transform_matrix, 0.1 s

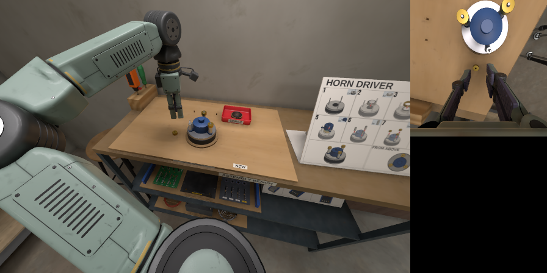R 672 115 141, 0 0 -100, -99 -13 0, 32. Base. Camera 237 1 436, 71 1 -70, 2 -100 0
matrix: 0.128 -0.992 0.003 0.672 -0.992 -0.128 0.002 0.115 -0.001 -0.003 -1.000 0.141; gripper: 0.032
base: 0.000 0.000 0.000

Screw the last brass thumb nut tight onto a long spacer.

matrix: 0.468 -0.884 0.001 0.677 -0.884 -0.468 0.004 0.134 -0.003 -0.003 -1.000 0.121
